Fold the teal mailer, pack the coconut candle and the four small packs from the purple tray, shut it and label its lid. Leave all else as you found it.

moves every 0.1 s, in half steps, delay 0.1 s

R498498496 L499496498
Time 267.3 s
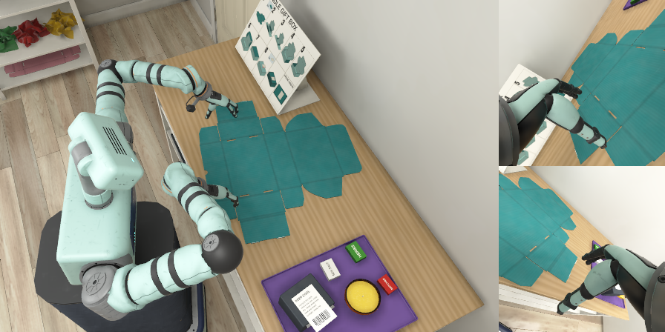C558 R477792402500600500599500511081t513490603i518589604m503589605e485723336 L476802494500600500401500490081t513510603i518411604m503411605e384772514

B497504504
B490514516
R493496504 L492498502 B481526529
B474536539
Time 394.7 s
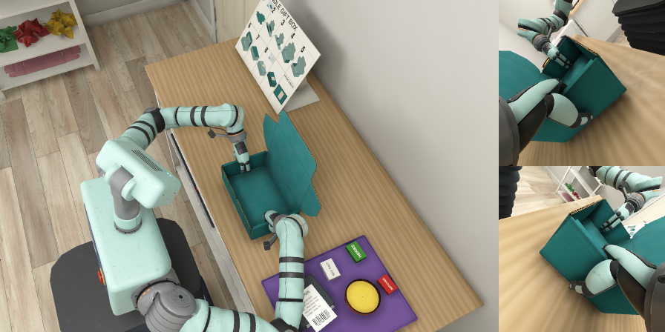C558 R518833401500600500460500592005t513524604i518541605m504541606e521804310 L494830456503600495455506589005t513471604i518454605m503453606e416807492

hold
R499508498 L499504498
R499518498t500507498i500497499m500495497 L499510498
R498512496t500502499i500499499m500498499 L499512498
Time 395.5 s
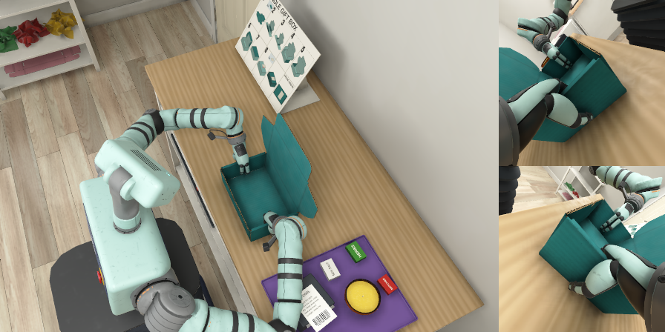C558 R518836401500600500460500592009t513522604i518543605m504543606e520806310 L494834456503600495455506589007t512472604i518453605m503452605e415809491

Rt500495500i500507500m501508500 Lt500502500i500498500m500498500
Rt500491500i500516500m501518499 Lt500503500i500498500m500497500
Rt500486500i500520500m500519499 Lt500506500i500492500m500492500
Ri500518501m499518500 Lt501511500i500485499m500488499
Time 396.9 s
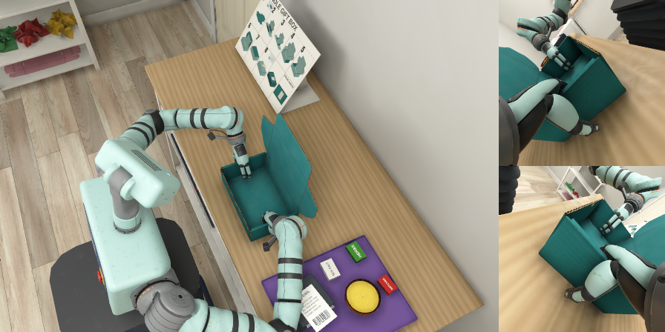C558 R518832401500600500460500592045t512510604i518568605m503568605e521803310 L494830457503600495455506589045t513490604i518432605m503432605e416806492

R503384492 L500390513496496497500
R507396483500502500500t500498500i500503500m500503500 L494400523491490491500t500502500i500498500m500498500
R526424458500518500500t500494500i500506500m500506500 L478424545480474479500t500503500i500497500m500497500e443496511
R545456433499534503500t500498500i500502500m500502500 L461448564469458469500t500502500i500498500m500498500e398536497
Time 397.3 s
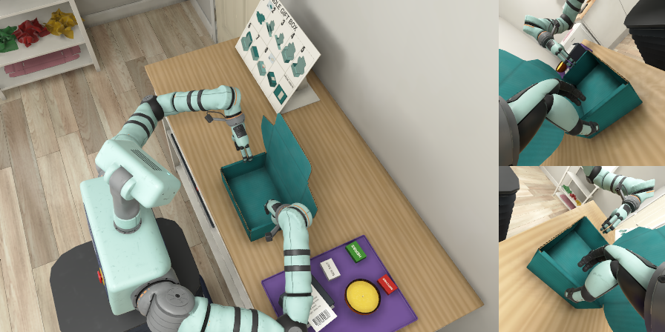C558 R522811396500600500466500594049t512509604i518570606m503570605e526788306 L493809463512599488447517583048t513491604i518431605m503430605e412797497

R555480414501544502500t500494500i500506500m500506500 L452460573461450463500t500504500i500496500m500496500e385556481
R564494405500548500500t500498500i500502500m500502500 L451462576462448461500t500502500i500498500m500498500e393566464
R571498406498548501500t500492500i500507500m500508500 L451464576463448462500t500505500i500495500m500495500e411572453
R576498410498548501500t500498500i500502500m500502500 L454468573465452466500
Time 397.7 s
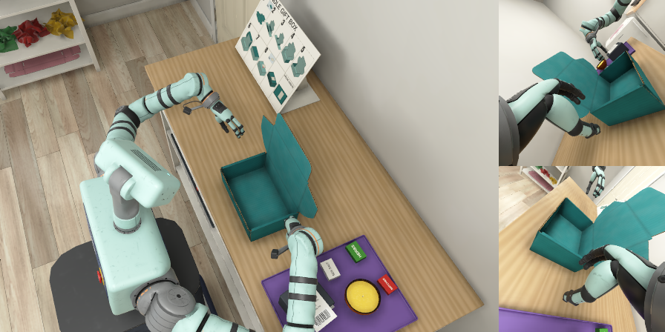C558 R535808377499600501501499600059t512504604i518575606m503575606e520784285 L484800479546584472432554549054t512494604i518427605m503427605e388810490

R585500419499556498500t500493500i500506500m500506500 L470482547479470479500
R591500427499562498500t500498500i500502500m500502500 L488494517494488492500
R598502433498566501500t500492500i500508500m500508500e485488474
R603502437500568500500t501498500i500503500m500503500
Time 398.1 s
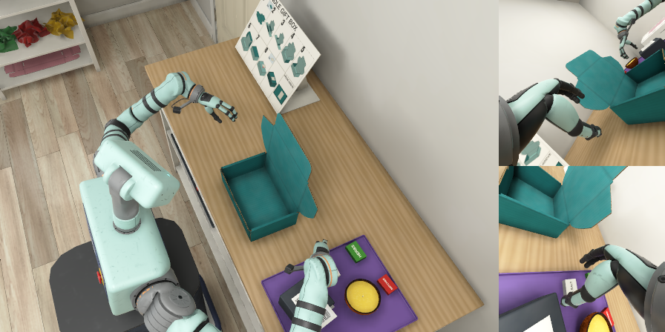C558 R555808360499600500545500590070t512498605i518581606m503580606e514779274 L481797485558576472432565534060t512497604i518424605m503424605e383816486

R603502442499568498500t501493499i500507499m500507499
R603502442499568498500t500497499i500503499m500504499
R602500440499568498500t500491497i500508497m500509498
R595500444498564496500t500488494i500511494m500512495
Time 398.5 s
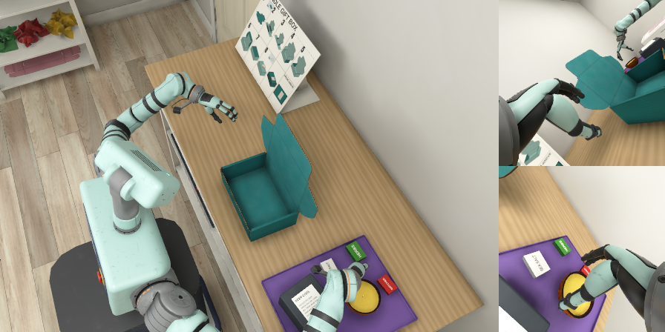C558 R578809347499600501583501556081t513492604i518587605m503587605e515777275 L481797485558576472432564534060t512497604i518424605m503424605e383816486

R559500466498538496500t500484492i500516491m500516492
R519498488499514498500t499483490i500518488m500517490
Rt500486489i500515489m500513490
Rt500491492m500509493
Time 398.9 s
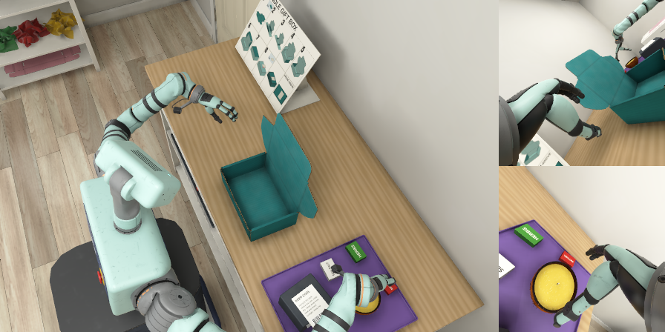C558 R586809342499600501592500540081t512473594i518606593m503606595e516777277 L481797485558577472432564534060t512497604i518424605m503424605e383816486

hold
hold
R498500501
hold
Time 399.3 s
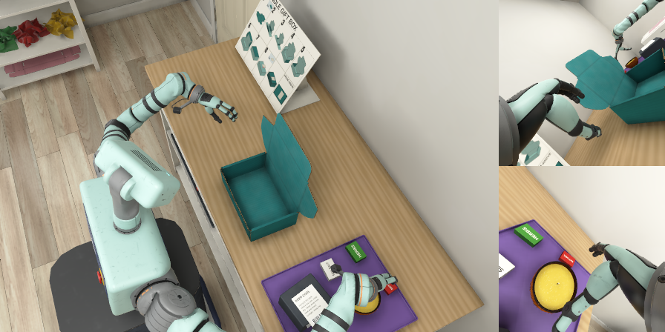C558 R586810342500600500592500540081t513469589i518610589m503610591e516777277 L481797485558577472432564534060t512497604i518424605m503424605e383816486

R498498501
hold
hold
R496544500
R494588501
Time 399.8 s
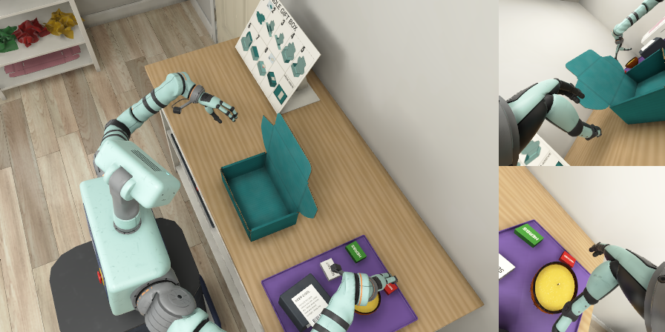C558 R585814343500600500592500540081t513469589i518611589m503611591e516779277 L481797485558576472432564534060t512497604i518424605m503424605e383816486

R496584500
R497556499t500502502i500497502m500497502
R496528500t500504504i500495504m500495504
Rt500504504i500495504m500495504
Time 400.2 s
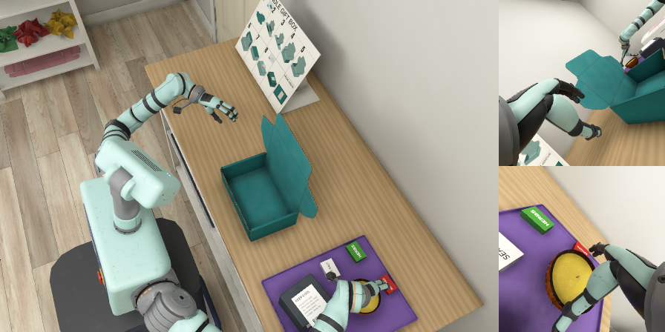C558 R585828343500600500592500540081t513470591i518608591m503608593e515786277 L481797485558577472432564534060t512497604i518424605m503424605e383816486

Rt500504503i500496504m500495504
Ri500495504m500495504
Rt500502502i500495504m500495504
Rt500502501i500494504m500495503
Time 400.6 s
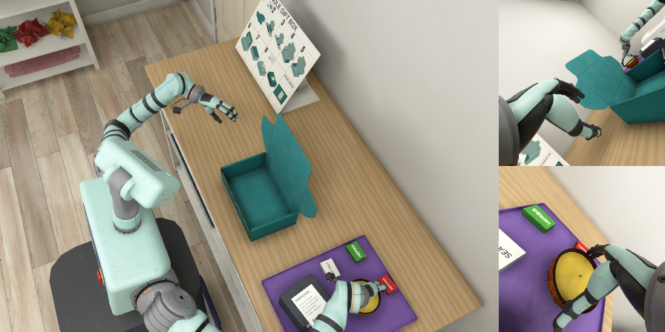C558 R585828343500600500592500540081t513474594i518603596m503602598e515786277 L481797485558577472432564534060t512497604i518424605m503424605e383816486

Rt500503502i500494504m500495504
Rt500503502i500494504m500495503
Ri500495503m500495503
Rt500503502i500499500m500494503
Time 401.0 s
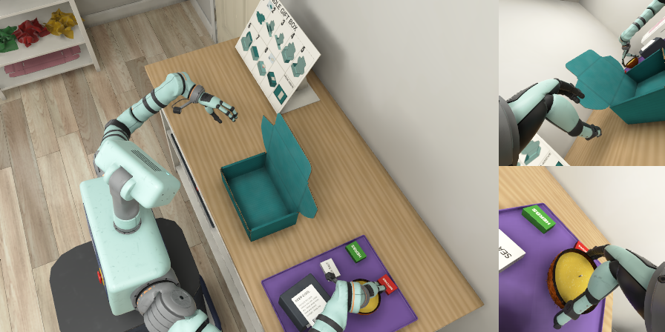C558 R585828343500600500592500540081t513478596i518597600m503597601e515786277 L481797485558576472432564534060t512497604i518424605m503424605e383816486

Rt500503502m500495503
Rt500505503m500495503
Rt500503502m500499500
Rt500508503i499494503m500496500
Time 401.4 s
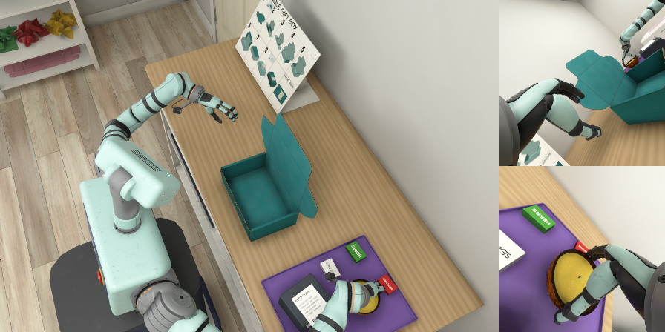C558 R585828343500600500592500540081t513481599i518597599m503594604e515786277 L481797485558576472432564534060t512497604i518424605m503424605e383816486

Rt500517505i499487504m500492500
Rt501524506i499483505m500488501
hold
Rt500524506i500484505m500487503
Rm500487502
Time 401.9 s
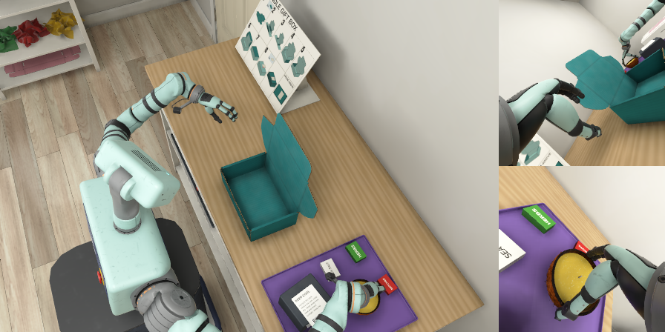C558 R585827343499600500592500540081t513483600i518594601m503593603e515786277 L481797485558576472432564534060t512497604i518424605m503424605e383816486

hold
R499492498
R499464498
R499428498
R496394497
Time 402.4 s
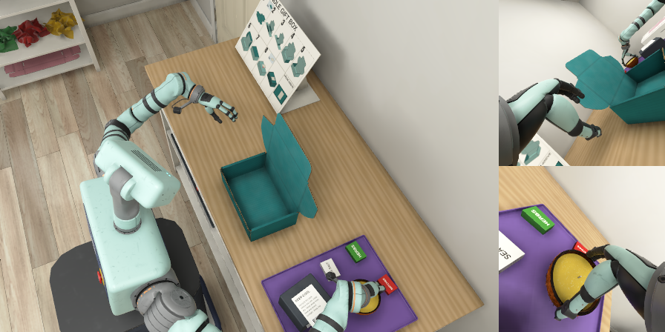C558 R585823343499600500592500540081t513483600i518594601m503593604e515782277 L481797485558577472432564534060t512497604i518424605m503424605e383816486

R491380500
R464404513
R434438529
R407468538
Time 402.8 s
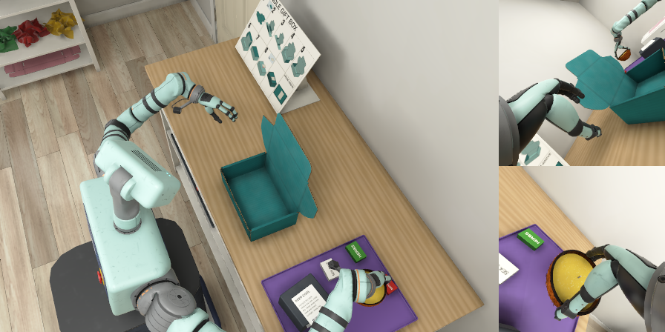C558 R580802345500600501592500540081t513483600i518594601m503593604e516773276 L481797485558577472432564534060t512497604i518424605m503424605e383816486

R390488544t498523505
R381494548
R378496552
R387496561
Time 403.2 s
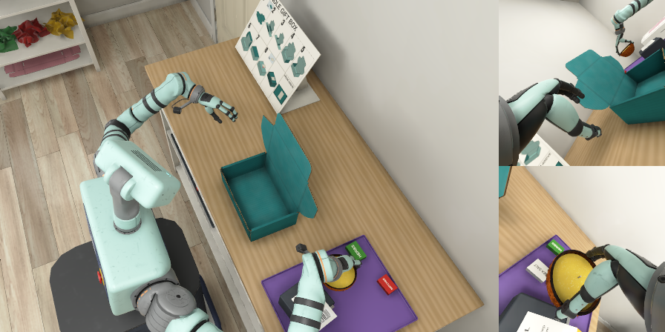C558 R556800355501600500592499540081t513483600i518594601m503593604e515769275 L481797485558577472432564534060t512497604i518424605m503424605e383816486

R399498571
R412498584
R424496594
R434496605
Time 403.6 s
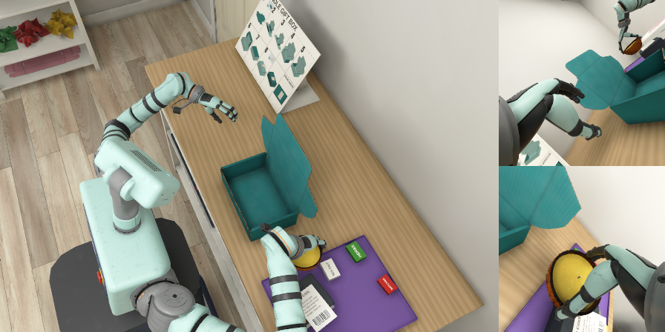C558 R536800372500600500592500540081t512483600i518594601m503593604e524767292 L481797485558577472432564534060t512497604i518424605m503424605e383816486

R440496613e530494635
R444496615e516494640
R443494614e501488636
R443494614e489488631
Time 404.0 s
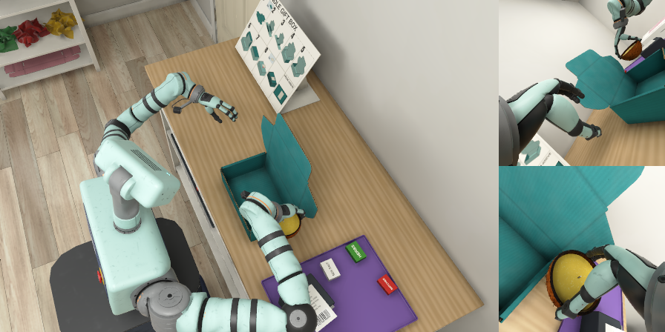C558 R523800398500600500592500540081t512483600i518594601m503593604e528764322 L481797485558577472431564534060t512497604i518424605m503424605e383816486

R445494613t499522505m501486502e477490628
R446496612e465494623
R448494611e455500616
R449498608e447508609
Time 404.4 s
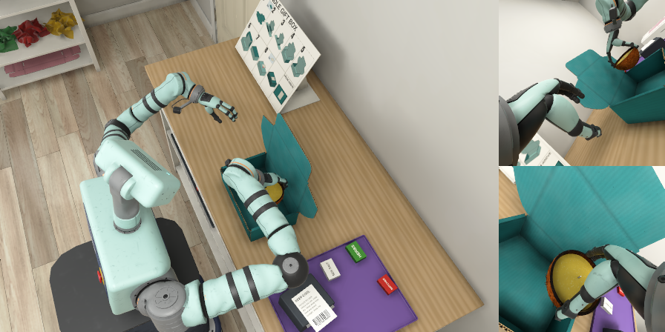C558 R512800424500600499592501540081t512483600i518594601m504593604e521761350 L481797485558577472432564534060t512497604i518424605m503424605e383816486

R452508600e446518597
R469538567
R485572532
R495592507
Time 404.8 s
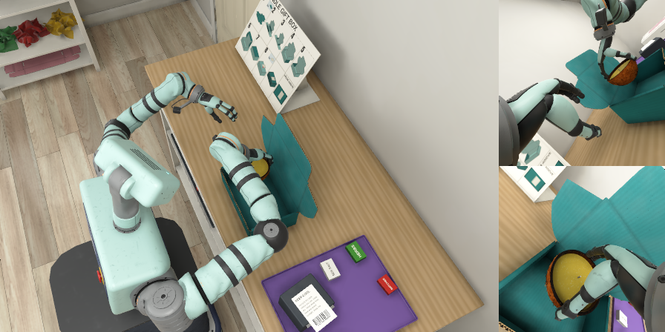C558 R504807442500600499592500540081t512483600i518594601m504593604e513768365 L481797485558576472432564534060t512497604i518424605m503424605e383816486

R498598496
R498578496t500521505
R499552498t499516504i499488504m500489502
R498526496t500505502i500496502m500496501
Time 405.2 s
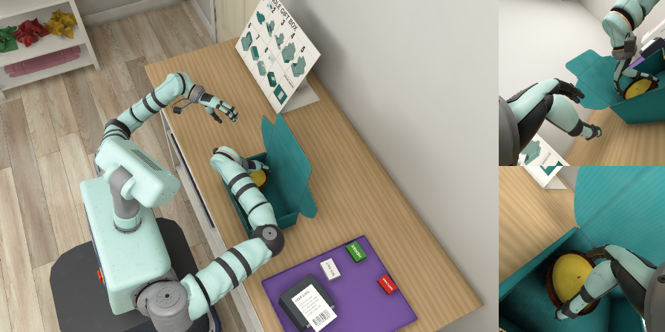C558 R503826443500600500592500540081t513483600i518594601m504593604e512779365 L481797485558577472432564534060t512497604i518424605m503424605e383816486

R500504496500500500500t500499500i500501500m500501500
Rt501498499i501500499m500501499
Rt501498499i500500499m500501499
R499500498t498498498i500501498m500502498
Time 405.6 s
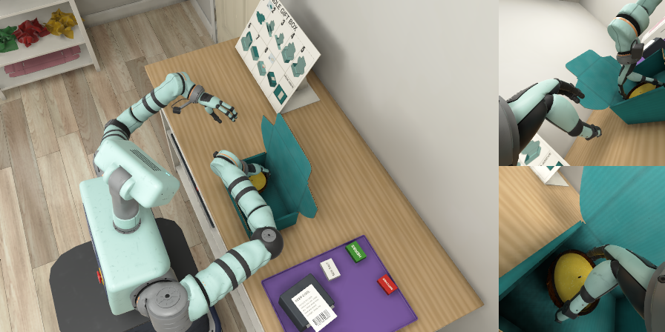C558 R503828443500600500592500540081t512481599i518597600m504595603e512780365 L481797485558576472432564534060t512497604i518424605m503424605e383816486

Rt500496497i500505496m500507495
Rt501494495i500508495m500508494
Rt501496497i500506497m500506496
Rt501499499i500502500
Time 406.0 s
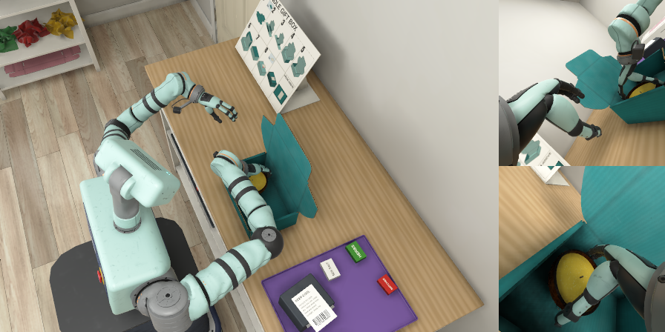C558 R503828443500600500592500540081t512476596i518602596m504602598e512780365 L481797485558576472432564534060t512497604i518424605m503424605e383816486

hold
hold
Ri500499500
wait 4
R500496496
hold
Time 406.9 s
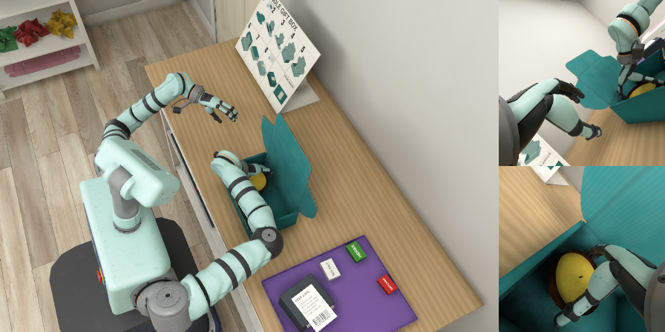C558 R503828443500600500592500540081t513476596i518602596m504603598e512780365 L481797485558576472432564534060t512497604i518424605m503424605e383816486

hold
R498496496
hold
R498488496
R500444496
R503402492500498500500t500502501i500499501m500498501
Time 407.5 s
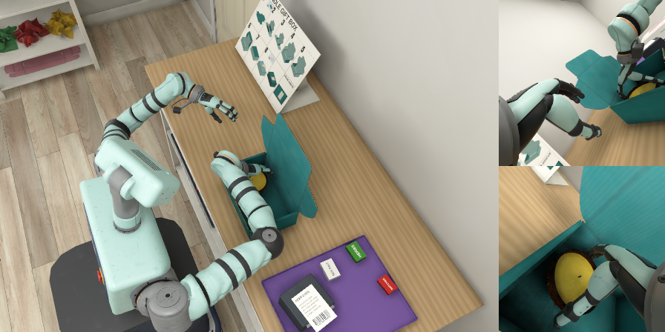C558 R504823443500600500592500540081t513476596i518602596m504603598e513777364 L481797485558576472432564534060t512497604i518424605m503424605e383816486

R511406468500490500500t500504502i500498501m500497501
R522432442500482500500t500502501m500497502
R537466412500472500500t500503502m500498501e554510406
R546490392498466501500t500507503i500495502m500497501e555536378
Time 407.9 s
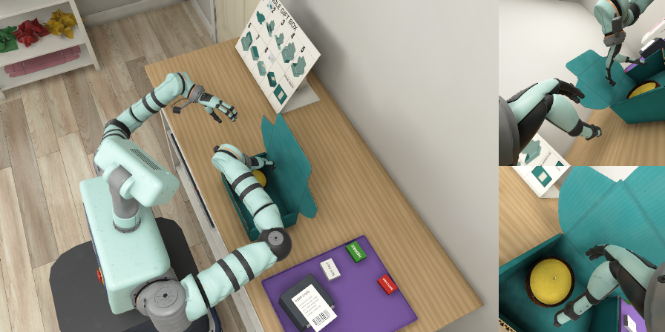C558 R507808434500600501587499549081t513479597i518600597m504601599e521771351 L481797485558576472432565534060t512497604i518424605m503424605e383816486

R550502385498464501500t500502501i500497502m500496502
R549504384498462501500t500502501i500498502m500495503
R549504384498462501500t500500501i500499502
R549502384498462501500t500501501i500498502m500496503
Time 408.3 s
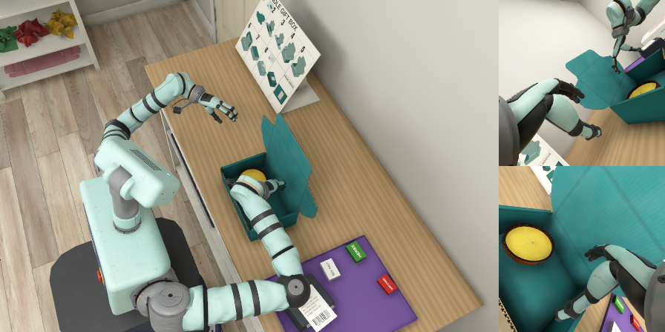C558 R518809409500600501570500572081t513482599i518598599m504596601e528779319 L481797485558576472432564534060t512497604i518424605m503424605e383816485

R550502385498462501500t500502501i500495503m500496503e483530354
R551502387498462501500t500505503i500494504m500496503e469524363
R552504385498462501500t500503502i500494503m500495502e459512369
R551504383500462500500t500505503i500494503m500494501e450500382
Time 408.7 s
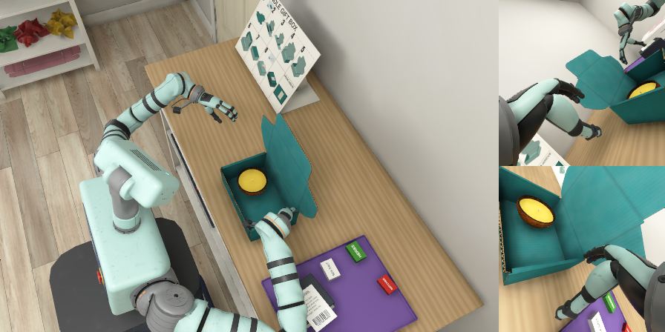C558 R528809385500600500546500589081t513485601i518593602m504592605e521783288 L481797485558576472432565534060t512497604i518424605m503424605e383816485

R551502383500462500500t500506502i500494502e444492394
R550502381498462501500t500506502m500495500e444488412
R551504383497462499500t500505502i500497501
R550504385500462500500t500502501i500495500m500495500
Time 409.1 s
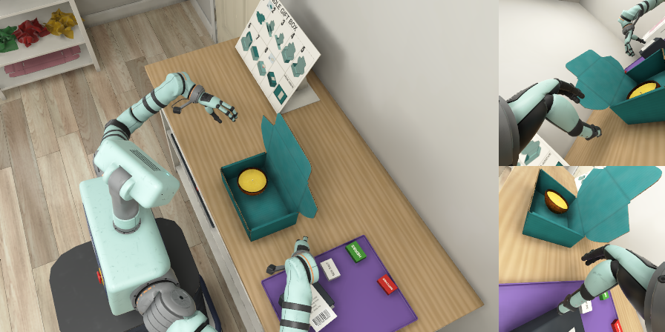C558 R539810359500600500519500598081t512491604i518586605m504586605e509781268 L481797485558576472432565534060t512497604i518424605m503424605e383816485

R550502385498462501500
R551502383498462501500t500504500i500495500m500495500
R550504385498462501500t500505500i500497500
R548506386497462499500t500505500i500495500m500495500
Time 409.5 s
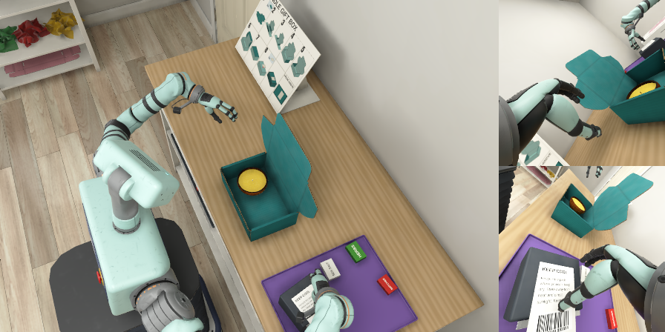C558 R550811335500600501490499599074t513495605i518581605m504581605e503779261 L481797485558576472432564534060t512497604i518424605m503424605e383816485

R550506385497462499500t500505500i500496500
R546504392498464501500t500502500i500499500m500499500
R527502433498478501500t500510501i500494501m500497500
R508502476t500502500i500499500m500499500
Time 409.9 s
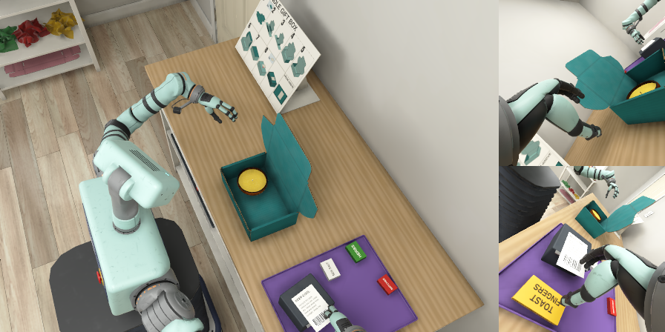C558 R560811312500600501464498593065t513499604i518577605m504577605e505778263 L481797485558577472432564534060t512497604i518424605m503424605e383816485

Rt500507500i500495500m500497500
R497498499497500499500t500498499i500502499m500501500
Ri500502500
Rt500497500i500503500
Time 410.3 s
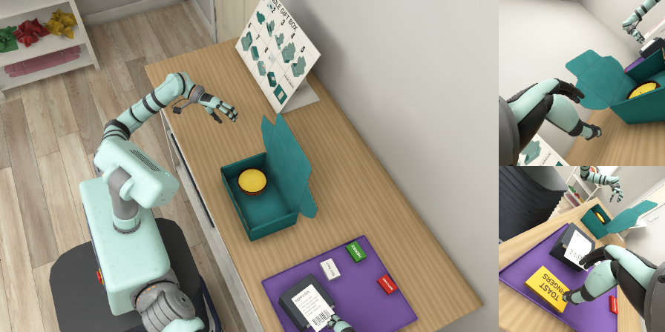C558 R560812310500600500463500593058t513504604i518574605m504576605e505778264 L481797485558577472432564534060t512497604i518424605m503424605e383816485

R497498499
hold
hold
R498498501
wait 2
R500538491t500502500i500498500m500499500
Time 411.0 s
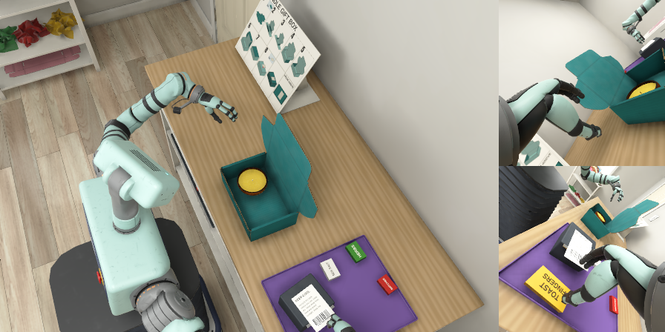C558 R560812311500600500463500593062t513502605i518576605m504577605e505778264 L481797485558577472432564534060t512497604i518424605m503424605e383816485

R502576486t500507500i500495500m500497500
R502582490t500502500i500498500m500499500
R498572501t500499500i500501500
R496554504
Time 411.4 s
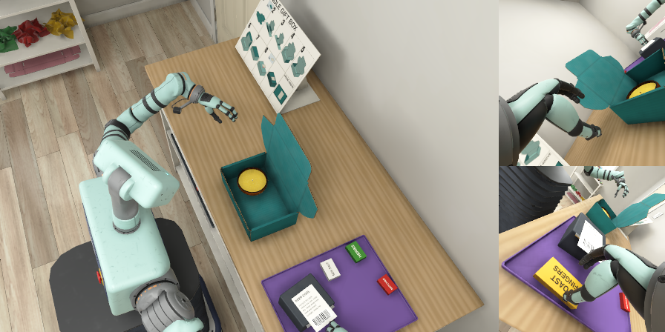C558 R561829309499600500463500593057t513505605i518574605m504575605e504787264 L481797485558577472432564534060t512497604i518424605m503424605e383816485

R494534505
R493518508
R493508508
R496504504
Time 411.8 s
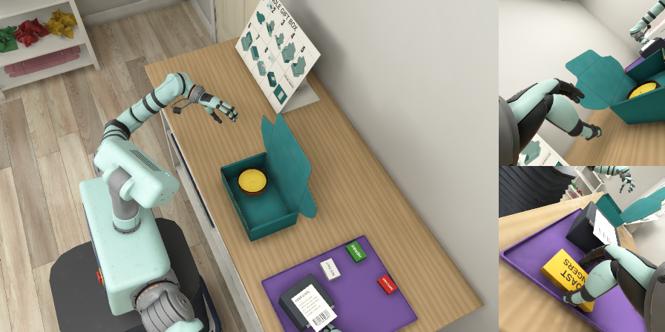C558 R560835311500600500463500593062t512501604i518575605m504575605e504790265 L481797485558576472432564534060t512497604i518424605m503424605e383816485

Rt501503500
hold
Rt501505500i500497500m500497500
Rt500510500i500495500m500495500
Rt500508500i500495500
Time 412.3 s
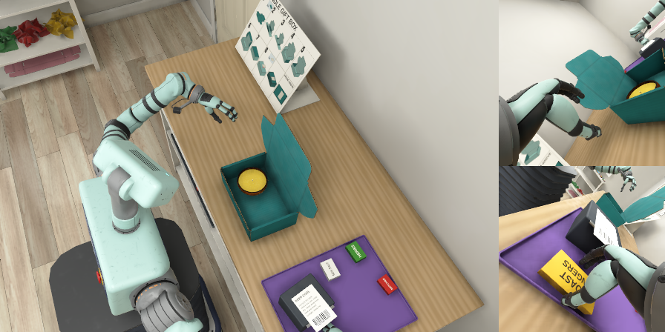C558 R560835311500600499463501593062t512500604i518574605m504574605e504791265 L481797485558576472432564534060t512497604i518424605m503424605e383816485

Ri500495500m500495500
Rt500507500i500495500m500495500
Rt500506500
Ri500498500m500499500
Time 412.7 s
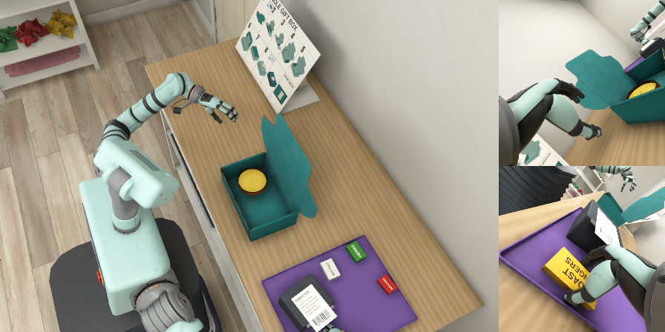C558 R560835311500600500463500593049t513507604i518568605m504568605e504791265 L481797485558577472432564534060t512497604i518424605m503424605e383816485

Rt501510500i500496500m500499500
Rt501514499i500492499m500497499
Rt501514499i500491499m500496499
Rt501514499i499489499m500494499
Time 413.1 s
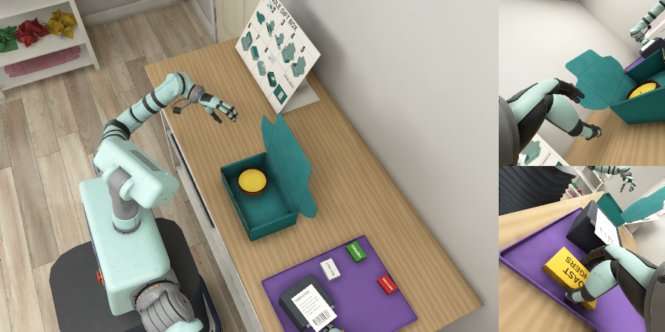C558 R560835311500600500463500593046t513510604i518568605m504568605e504791265 L481797485558577472432564534060t512497604i518424605m503424605e383816485

Rm500494499
hold
Rt501515498
hold
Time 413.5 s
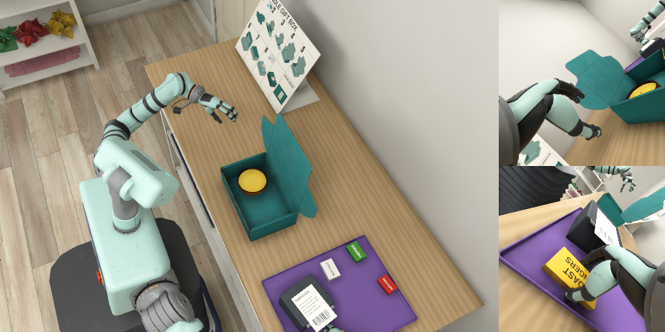C558 R560835311500600500463500593045t513509605i517567606m503567605e504791265 L481797485558577472432564534060t512497604i518424605m503424605e383816485

R497492499
R501466493
R503434487
R501406488t500514498
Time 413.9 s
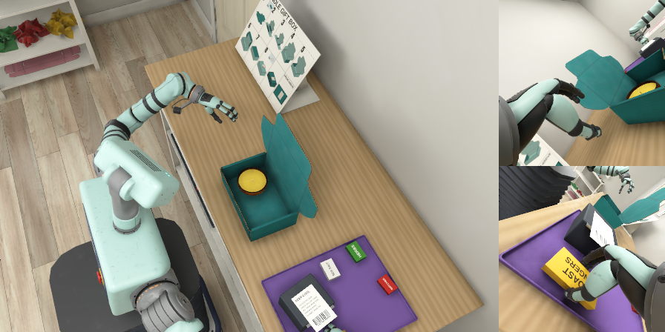C558 R561826309500600500463500593045t513510604i517567606m503567605e504787264 L481797485558577472432564534060t512497604i518424605m503424605e383816485

R497390499500502500500
R488406526500512500500
R478436554502524499500t500513499i500491499m500496500
R465468582502534499500i500492499
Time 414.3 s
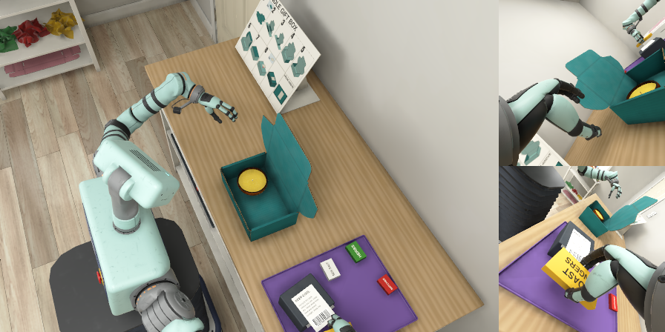C558 R559809315500600500471500596045t512510604i517567606m503567605e504777262 L481797485558577472432564534060t512497604i518424605m503424605e383816485

R457490602503542501500
R455500612504546500500m500496499
R457500615504546498500
R456498618504546498500
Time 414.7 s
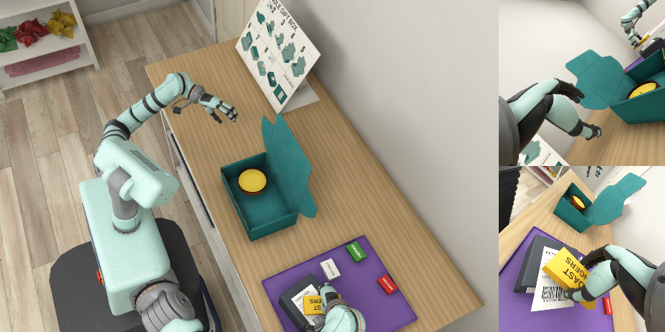C558 R550809339501600499504501600045t512510604i518567606m503567605e504776262 L481797485558577472432564534060t512497604i518424605m503424605e383816485

R456498618506546499500e534518537
R455500616506546499500e544524552
R453500615505546497500t501514498m500495499e553522570
R453498615505546497500e558520589
